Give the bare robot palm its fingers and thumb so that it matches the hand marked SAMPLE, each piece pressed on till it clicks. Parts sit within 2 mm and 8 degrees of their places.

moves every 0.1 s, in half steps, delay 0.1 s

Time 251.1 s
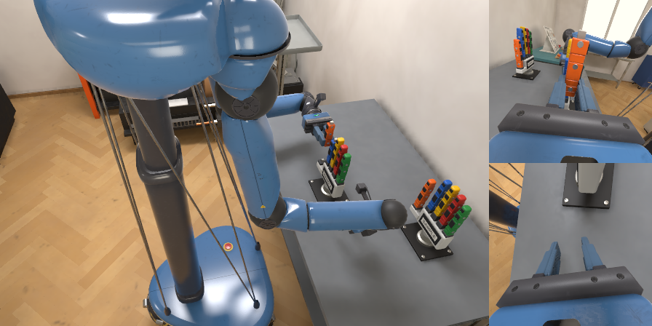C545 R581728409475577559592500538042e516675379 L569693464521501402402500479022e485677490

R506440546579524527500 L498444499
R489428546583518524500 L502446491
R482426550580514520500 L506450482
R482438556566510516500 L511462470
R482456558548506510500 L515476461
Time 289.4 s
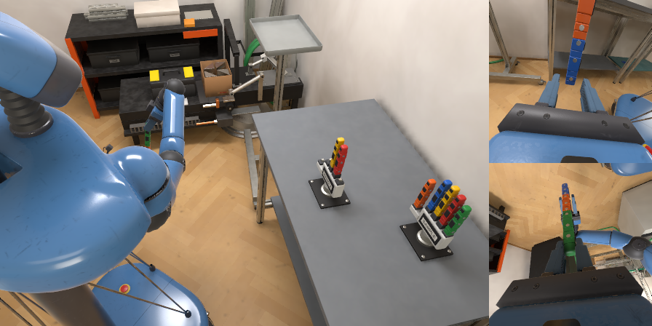C545 R399730522441581503495499400023e438706443 L379794523598521494494500400042e341741461

R499538498e500540500 L499538498e501542498
R499538498e500540500 L499540498e500540500
R500538500e500540500 L500538500e500540500
R500540500e500540500 L500540500e500540500
R500538500e500540500 L502540499e500540500
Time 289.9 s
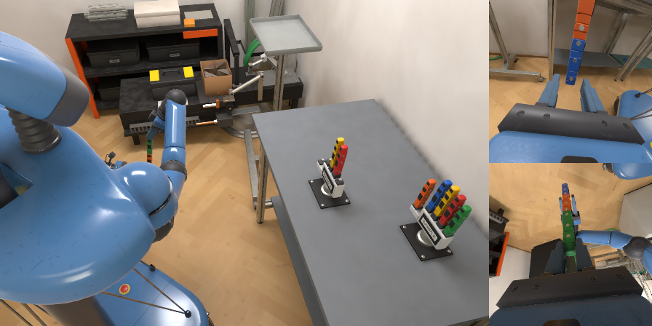C545 R399742522441581503495499400023e438717443 L379805523598521494494500400042e341753461

R499538498e500540500 L500540500e500540500
R499536498e500540500 L500538500e500540500
R502538499e500540500 L500538500e499540498
R502534499e501538502 L499534498e501542496
R500528500e501536502 L499528498e502544491
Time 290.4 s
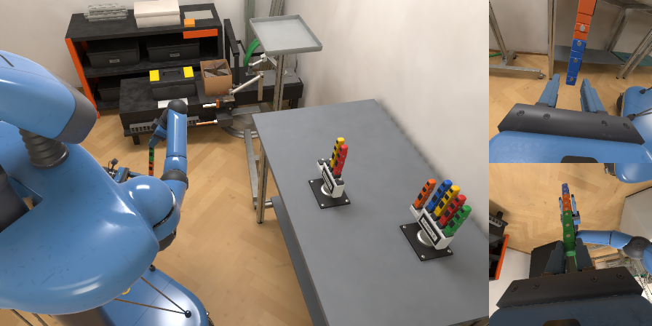C545 R400753522441581503495499400023e438728443 L379817523598521494494500400042e341764460

R500520500e499530502 L500522500e502536491
R499514498e501520502 L500516500e501522498
R499508498e500510500 L500510500e500510500
hold
hold
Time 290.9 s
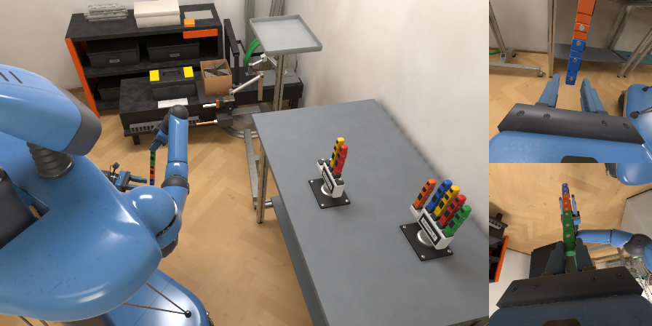C545 R400757522441581503495499400023e438733444 L379821523598521494494500400042e341770459

hold
R500502500 L500502500
R500508500e500508500 L500508500e500508500
R500514500e500516500 L500516500e499518498
R500520500e500524500 L499522498e501524498
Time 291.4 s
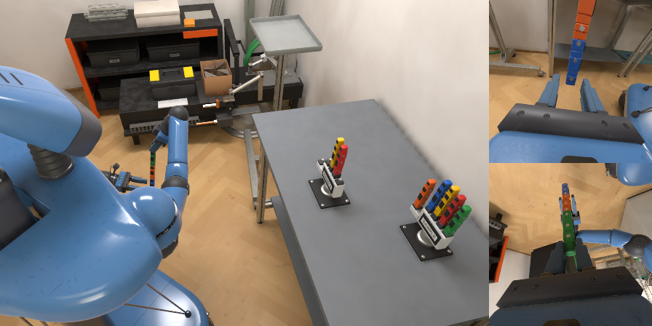C545 R399760522441581503495499400023e438735444 L379823523598521494494500400042e341771459

R500526500e500530500 L500528500e499530498
R502536499e500538500 L500536500e500538500
R502542499e500542500 L500542500e501542502
R500546500e499544498 L500548500e499540504
R499550498e499544498 L500552500e498538507
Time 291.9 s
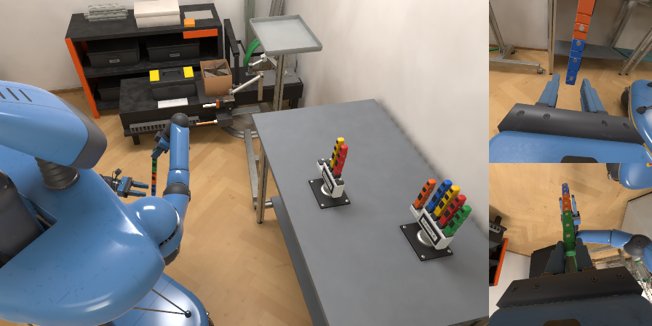C545 R400770522441581503495499400023e438745443 L379834523598521494494500400042e341781460

R499548498e499544498 L500548500e499538504
R500540500e500540500 L500540500e500540500
R500536500e500538500 L500538500e499540498
R500538500e500540500 L501540498e500540500
R500536500e500540500 L500538500e499540498
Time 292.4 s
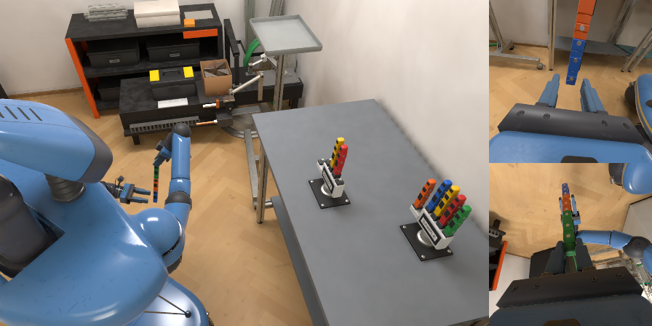C545 R400783522441581503495499400023e438757443 L379847523598521494494500400042e341792461

R500538500e500540500 L500538500e500542500
R500540500e500540500 L500540500e500540500
R500540500e500540500 L500540500e500540500
R500540500e500542500 L500540500e500540500
R500538500e500542500 L500540500e500540500
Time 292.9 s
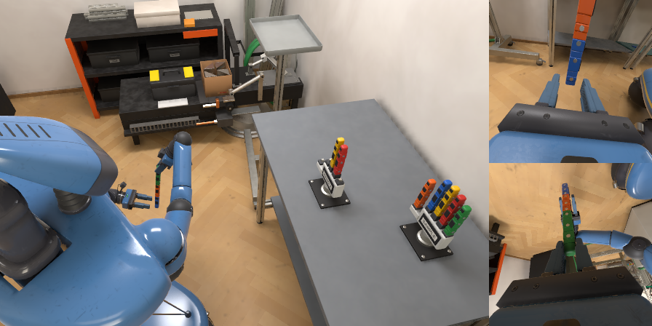C545 R400794522441581503495499400023e438768443 L379858523598521494494500400042e341804461

R499536498e500540500 L500538500e499542498
R500538500e500540500 L500540500e500540500
R500540500e500540500 L499540498e500540500
R502538499e500540500 L500538500e499540498
R502538499e500540500 L500540500e500540500
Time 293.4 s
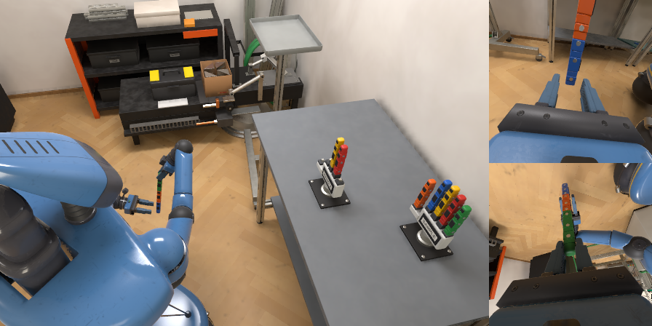C545 R400805522441581503495499400023e438780443 L379869523598521494494500400042e341815461

R500538500e500540500 L500538500e500540500
R500538500e500540500 L500540500e500540500
R499540498e500542500 L500542500e500540500
R499540498e500542500 L500540500e500540500
R500536500e500538500 L500536500e501542498
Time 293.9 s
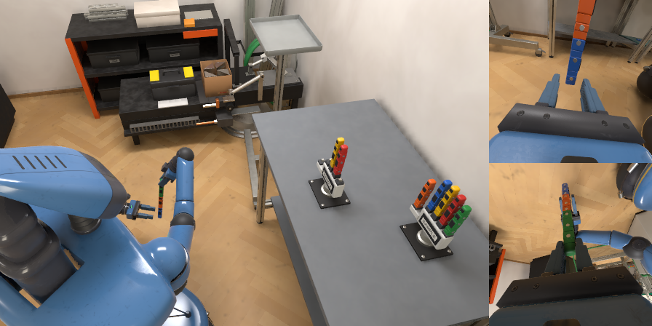C545 R400817522441581503495499400023e438791443 L379881523598521494494500400042e341826461

R500536500e500538500 L500538500e499540498
R500538500e500540500 L500540500e500540500
R500538500e500540500 L500540500e500542500
R500540500e500540500 L500540500e500542500
R500540500e500542500 L500540500e500542500
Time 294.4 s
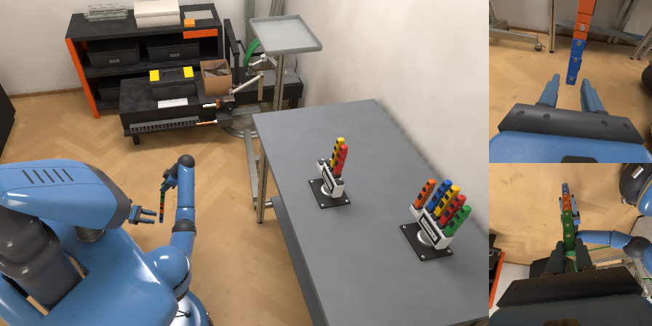C545 R400828522441581503495499400023e438802443 L379892523598521494494500400042e341838461

R500538500e500542500 L500540500e501542498
R500536500e500542500 L500538500e501544498
R500534500e501540502 L500534500e502544493
R500528500e501536502 L500528500e502544491
R500520500e501526502 L499522498e502530493
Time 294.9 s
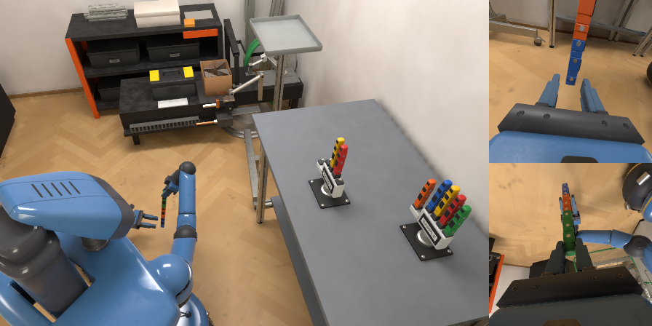C545 R400838522441581503495499400023e438813444 L379902523598521494494500400042e341850459

R499512498e500514500 L499514498e499514498
Le501504502
hold
hold
hold
R518500499500502500500 L515498496499502498500
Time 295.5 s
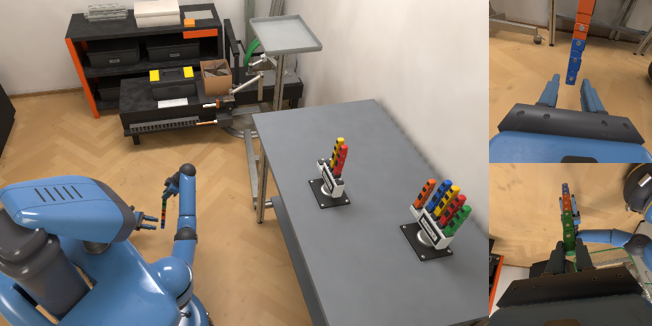C545 R399840522441581503495499400023e438815444 L379904523598521494494500400042e341852459

R538502496500506500500 L532494489499506498500
R565504489499520502500 L555488481501510496500
R589508483495534503500 L574482474500512494500
R599512476493544506500 L583482470498514492500
R600514470493552506500 L586482471498516492500
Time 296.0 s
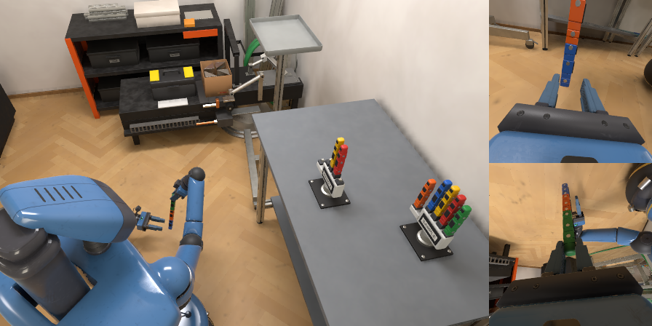C545 R416841519442580512475497403023e447826436 L393901518598517486486500401042e347854456

R597516466493556506500 L587480471498516492500
R592516465492556508500 L587480469500514492500
R588516466492558510500 L585482469498514492500
R585516467494558510500 L584480472498514492500
R585516467496558509500 L586480471498514492500
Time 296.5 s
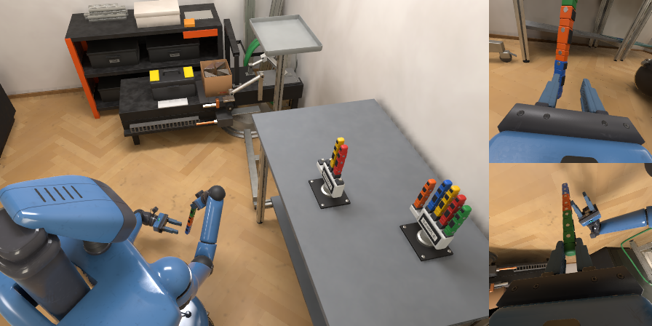C545 R442846510450578538429488431023e456841418 L418896510595510472471499404042e355854455

R586516467496558507500 L584480472498514492500
R590516466494558508500 L574484474498512494500
R592516465494558508500 L559486480499510496500
R592518463494558508500 L540490487499508496500
R594518463496558507500 L525494491
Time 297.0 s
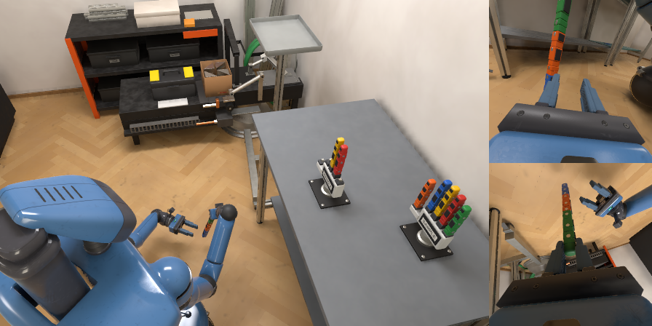C545 R467850500471577557404479480023e459850404 L438891503592504460460500408042e363852459

R596518462494558508500 L511496495500502500500
R596516462494558508500
R598518462494558508500
R598518462494558508500
R598518462494558508500
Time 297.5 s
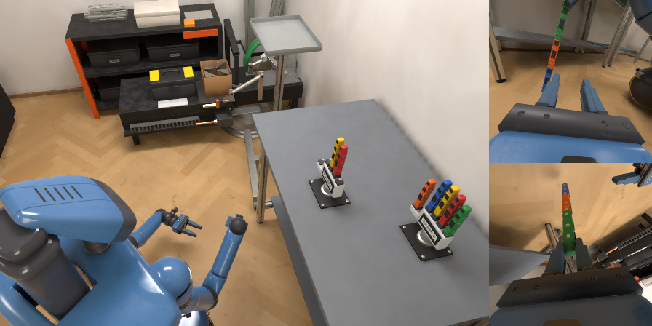C545 R494856489499580561411471535023e461852396 L440891502591504459459500409042e363852459

R599516461494558508500
R601516461494558508500
R601518459494558510500
R597518458494556510500
R593516461494556510500
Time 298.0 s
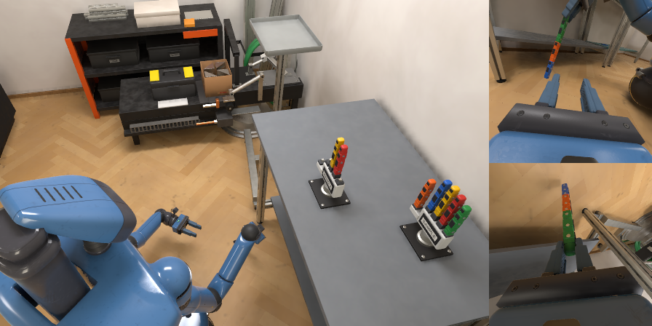C545 R522861478523584549447468578023e466851395 L440891502591504459459500409042e363852459

R584514466494550510500
R569512472496540509500
R546506480499528504500
R526502489499516502500
R513500495
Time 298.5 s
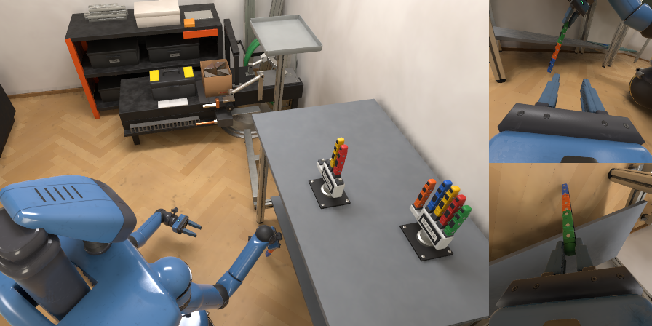C545 R540865470533588535482469593023e472848397 L440891502591504459459500409042e363852459

R504500499500502500500
hold
hold
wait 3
R498496501
hold
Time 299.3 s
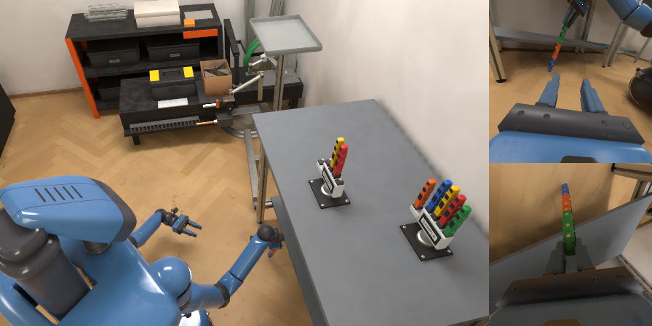C545 R542865470533588534484470594023e473848398 L440891502591504459459500409042e363852459

hold
hold
R502502493504500501500
R504508484509500502500
R507518471513500503500
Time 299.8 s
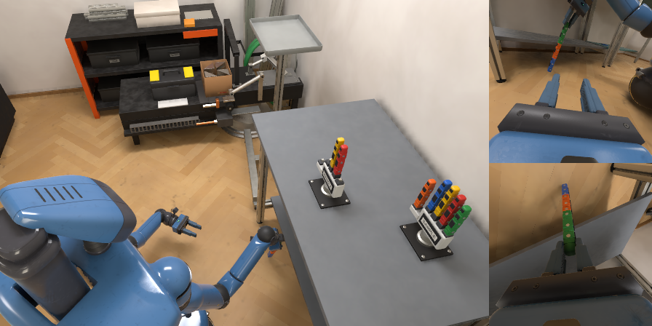C545 R542866468532587537484467593023e472849396 L440891502591504459459500409042e363852459

R511524462518500504500
R512528458520500505500
R511530456520500505500
R511530454520500505500
R511528454522500505500
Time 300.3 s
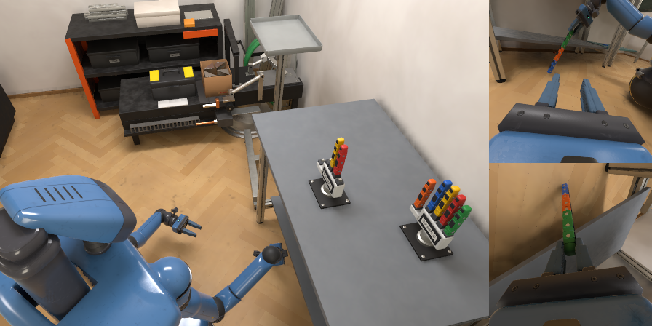C545 R545874457528581552486450586023e467854383 L440891502591504459459500409042e363852459

R511530456522500505500
R511530456522500505500
R511532456522500507500
R511534456522500507500
R510534458522500505500
